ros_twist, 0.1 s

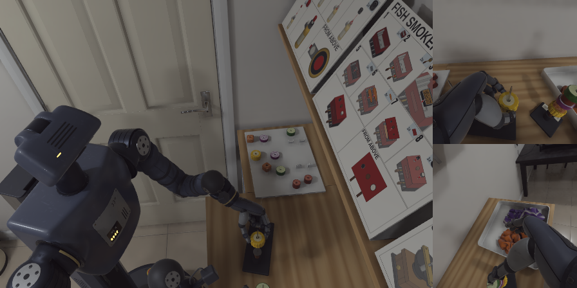R 540 -148 1177, 57 51 -64, 44 -85 -28, 96, tips 15 -12 123, 21 106 124, 4 106 125, -13 107 122, -28 104 102. L 497 129 1020, 28 -56 -78, -89 -45 0, 24, tips 16 -21 124, 15 -73 125, 6 -45 62, -10 -43 56, -22 -42 51. Base. Camera 594 -372 1967, -25 65 -72, 96 28 -8

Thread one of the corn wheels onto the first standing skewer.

right_twist: {linear: {x: 0.000, y: 0.000, z: 0.000}, angular: {x: 0.00, y: 0.00, z: 0.00}}
right_gripper: {position: 0.096}
right_thumb: {thumb_x: 0.000, thumb_y: 0.000, thumb_z: 0.000}
right_index: {index_x: 0.000, index_y: 0.000, index_z: 0.000}
right_middle: {middle_x: 0.000, middle_y: 0.000, middle_z: 0.000}
right_ring: {ring_x: 0.000, ring_y: 0.000, ring_z: 0.000}
right_little: {little_x: 0.000, little_y: 0.000, little_z: 0.000}
left_twist: {linear: {x: 0.006, y: 0.009, z: -0.165}, angular: {x: 0.00, y: 0.00, z: 0.00}}
left_gripper: {position: 0.008}
left_thumb: {thumb_x: 0.000, thumb_y: 0.000, thumb_z: 0.000}
left_index: {index_x: 0.000, index_y: 0.000, index_z: 0.000}
left_middle: {middle_x: 0.000, middle_y: 0.000, middle_z: 0.000}
left_ring: {ring_x: 0.000, ring_y: 0.000, ring_z: 0.000}
left_little: {little_x: 0.000, little_y: 0.000, little_z: 0.000}
cmd_vel: {linear: {x: 0.000, y: 0.000}, angular: {z: 0.00}}
